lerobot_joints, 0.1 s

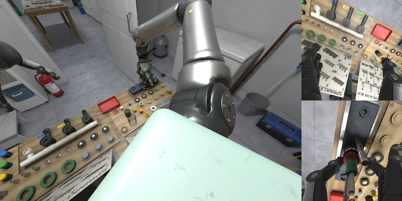R joints -44 121 11 87 -54 23 -70, 479 -574 78, 0 0 -100, -100 0 0, 30, tips 0 -25 145, 23 86 142, 0 23 146, -23 85 142. L joints 133 -14 -121 57 -83 57 -118, 557 -67 363, 0 0 -100, 0 -100 0, 126, tips 0 76 145, 23 -74 147, 0 -74 147, -23 -74 147. Torso joints 729. Camera 96 -67 621, 33 -52 -79, -84 -54 0
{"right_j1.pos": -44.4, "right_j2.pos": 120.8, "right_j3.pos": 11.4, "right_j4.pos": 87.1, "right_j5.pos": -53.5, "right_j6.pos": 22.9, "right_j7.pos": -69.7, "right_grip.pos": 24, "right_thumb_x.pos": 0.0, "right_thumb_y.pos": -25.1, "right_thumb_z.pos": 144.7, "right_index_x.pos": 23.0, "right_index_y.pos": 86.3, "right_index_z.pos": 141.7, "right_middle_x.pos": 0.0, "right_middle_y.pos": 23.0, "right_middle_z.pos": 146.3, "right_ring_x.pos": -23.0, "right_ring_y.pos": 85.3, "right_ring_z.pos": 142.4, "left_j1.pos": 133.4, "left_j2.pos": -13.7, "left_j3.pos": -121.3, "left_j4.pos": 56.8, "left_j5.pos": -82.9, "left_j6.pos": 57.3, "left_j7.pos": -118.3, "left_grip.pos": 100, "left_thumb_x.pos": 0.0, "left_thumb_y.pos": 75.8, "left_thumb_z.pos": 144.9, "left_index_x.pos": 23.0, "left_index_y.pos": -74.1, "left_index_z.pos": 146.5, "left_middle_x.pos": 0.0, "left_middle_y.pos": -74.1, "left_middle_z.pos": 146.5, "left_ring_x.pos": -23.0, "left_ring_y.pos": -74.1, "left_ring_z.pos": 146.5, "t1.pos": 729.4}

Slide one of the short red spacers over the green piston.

{"right_j1.pos": -44.4, "right_j2.pos": 120.8, "right_j3.pos": 11.4, "right_j4.pos": 87.1, "right_j5.pos": -53.5, "right_j6.pos": 22.9, "right_j7.pos": -69.7, "right_grip.pos": 25, "right_thumb_x.pos": 0.0, "right_thumb_y.pos": -26.0, "right_thumb_z.pos": 144.7, "right_index_x.pos": 23.0, "right_index_y.pos": 87.7, "right_index_z.pos": 141.3, "right_middle_x.pos": 0.0, "right_middle_y.pos": 24.0, "right_middle_z.pos": 146.3, "right_ring_x.pos": -23.0, "right_ring_y.pos": 84.3, "right_ring_z.pos": 142.5, "left_j1.pos": 133.4, "left_j2.pos": -13.7, "left_j3.pos": -121.3, "left_j4.pos": 56.8, "left_j5.pos": -82.9, "left_j6.pos": 57.3, "left_j7.pos": -118.3, "left_grip.pos": 100, "left_thumb_x.pos": 0.0, "left_thumb_y.pos": 75.8, "left_thumb_z.pos": 144.9, "left_index_x.pos": 23.0, "left_index_y.pos": -74.1, "left_index_z.pos": 146.5, "left_middle_x.pos": 0.0, "left_middle_y.pos": -74.1, "left_middle_z.pos": 146.5, "left_ring_x.pos": -23.0, "left_ring_y.pos": -74.1, "left_ring_z.pos": 146.5, "t1.pos": 729.4}
